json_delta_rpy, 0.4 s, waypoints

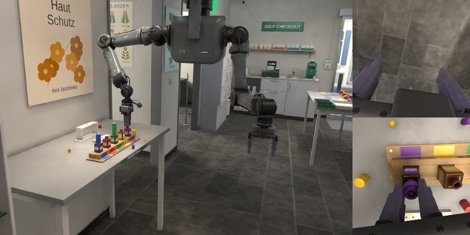R 165 -393 991, 0 0 -100, 100 10 0, 25. L 465 420 1026, 0 0 -100, 0 -100 0, 94. Base. Camera 1745 386 1473, -93 -27 -24, -29 96 3

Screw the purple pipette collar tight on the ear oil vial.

{"right": {"position": {"x": 0.0, "y": -0.2, "z": 2.5}, "grip": 0.01}, "left": {"position": {"x": 0.0, "y": -0.2, "z": 0.1}}}
